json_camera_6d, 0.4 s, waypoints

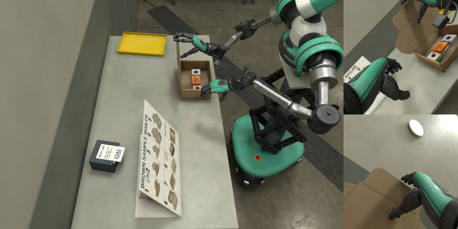R 39 -341 1506, -95 20 25, -31 -60 -73, 96, tips 15 -12 123, 21 106 124, 4 106 125, -13 107 122, -28 101 104. L 198 -88 1408, -18 57 80, 92 38 -7, 69, tips 14 -5 124, 21 -89 125, 4 -89 125, -12 -90 122, -28 -91 108. Base. Camera 1208, 0 -63 -77
{"right": {"position": [0.039, -0.341, 1.506], "rotation": [-0.004, 0.775, -0.633, -0.313, -0.602, -0.735], "gripper": 0.096, "thumb": [0.015, -0.012, 0.123], "index": [0.021, 0.106, 0.124], "middle": [0.004, 0.106, 0.125], "ring": [-0.013, 0.107, 0.122], "little": [-0.028, 0.101, 0.104]}, "left": {"position": [0.198, -0.088, 1.408], "rotation": [0.348, -0.725, 0.594, 0.921, 0.384, -0.071], "gripper": 0.069, "thumb": [0.014, -0.005, 0.124], "index": [0.021, -0.089, 0.125], "middle": [0.004, -0.089, 0.125], "ring": [-0.012, -0.090, 0.122], "little": [-0.028, -0.091, 0.108]}, "base": [0.000, 0.000, 0.000]}

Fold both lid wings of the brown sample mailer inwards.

{"right": {"position": [0.037, -0.341, 1.507], "rotation": [-0.004, 0.775, -0.632, -0.314, -0.602, -0.735], "gripper": 0.096, "thumb": [0.015, -0.012, 0.123], "index": [0.021, 0.105, 0.125], "middle": [0.004, 0.106, 0.125], "ring": [-0.013, 0.107, 0.122], "little": [-0.028, 0.104, 0.102]}, "left": {"position": [0.198, -0.088, 1.408], "rotation": [0.356, -0.722, 0.593, 0.918, 0.390, -0.075], "gripper": 0.070, "thumb": [0.015, -0.005, 0.124], "index": [0.021, -0.089, 0.125], "middle": [0.004, -0.090, 0.125], "ring": [-0.012, -0.090, 0.122], "little": [-0.028, -0.091, 0.109]}, "base": [0.000, 0.000, 0.000]}
